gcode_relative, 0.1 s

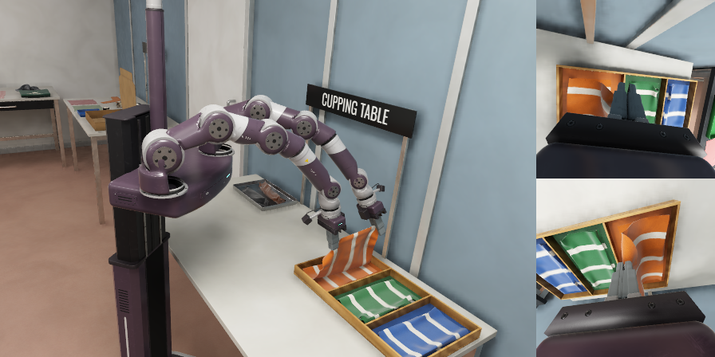R 523 124 184, 17 12 -98, -72 70 -4, 2. L 675 292 185, 47 8 -88, 65 -70 28, 6. Base. Camera 603 -1120 885, -24 90 -36, 96 27 6

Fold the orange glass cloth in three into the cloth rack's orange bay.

T1 G91 G1 X4.8 Y-4.5 Z-6.6 A-0.4 B-0.4 C0.1 S0.0
T2 G91 G1 X4.7 Y-4.7 Z-5.5 A-0.5 B-0.6 C-0.5 S1.9
